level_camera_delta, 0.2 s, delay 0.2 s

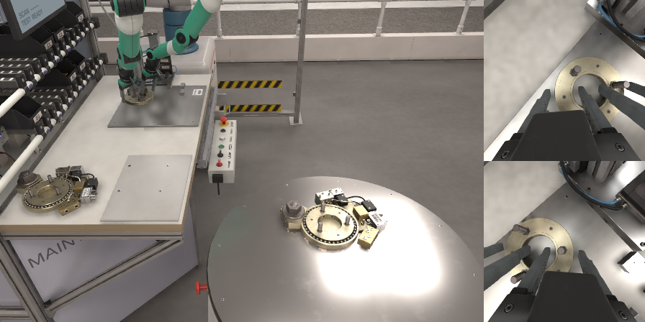R -519 906 1869, -33 92 21, 72 10 68, 56. L -600 908 1793, -19 92 34, 73 -11 68, 56. Base. Camera 907, -1 59 80, 100 2 0

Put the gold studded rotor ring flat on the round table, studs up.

R500510500 L500510501 B500500500
